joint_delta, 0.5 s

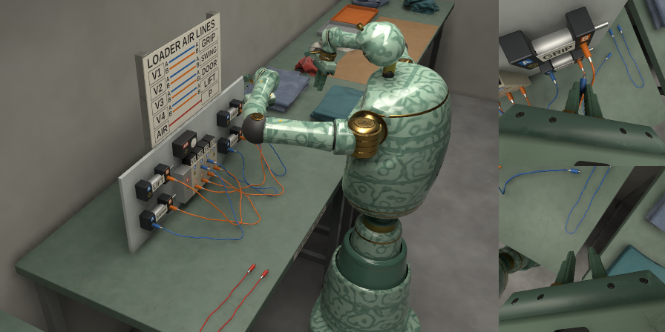R joints 66 77 -49 123 128 -112 35, 400 -336 224, 15 15 -98, 71 -71 0, 26. L joints 96 24 -86 100 100 -88 67, 525 15 226, 35 -27 -90, -60 -80 1, 11. Torso joints 358. Base. Camera -254 1625 1234, 36 -74 -57, -89 -45 1

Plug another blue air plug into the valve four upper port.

R501500500500500499501500 L493714453673400475743496 B500500500
